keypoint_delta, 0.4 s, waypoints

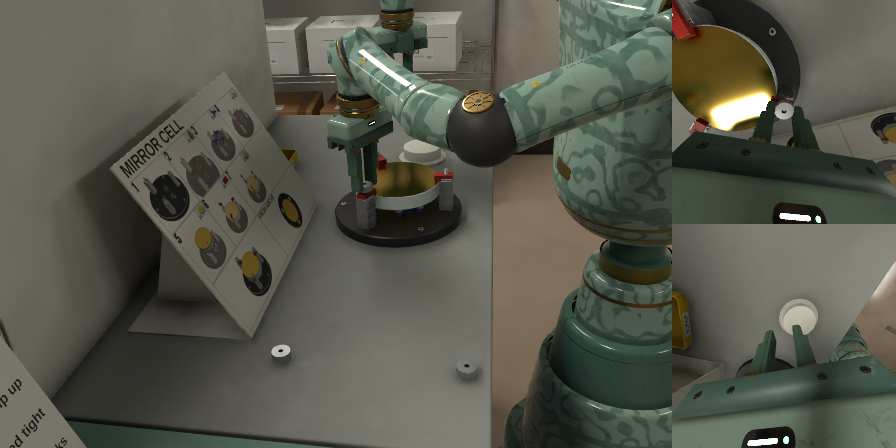R 99 429 1386, 0 100 -1, 95 0 32, 24. L 8 481 1036, 0 100 1, -68 0 -74, 24. Base. Camera 587, -4 48 88, 100 8 0

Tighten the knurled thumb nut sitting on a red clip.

R500500500 L499500500515500521487500480 B500500500
